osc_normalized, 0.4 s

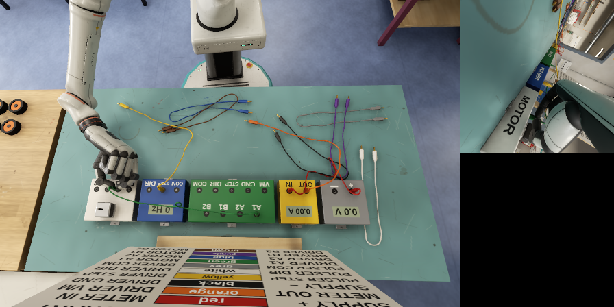R 745 -352 73, 95 -17 -26, 18 98 -1, 0, tips 24 54 155, 26 78 157, 10 64 89, -15 61 79, -32 59 72. Base. Camera 896 24 774, -32 -2 -95, 7 100 -5

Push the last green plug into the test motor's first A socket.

[-0.002, -0.001, 0.015, 0.000, 0.000, 0.000, 1.00, -0.006, -0.021, 0.012, -0.004, 0.013, 0.006, 0.000, -0.007, 0.012, -0.004, -0.006, 0.009, 0.002, -0.003, 0.010, 0.000, 0.000, 0.000]
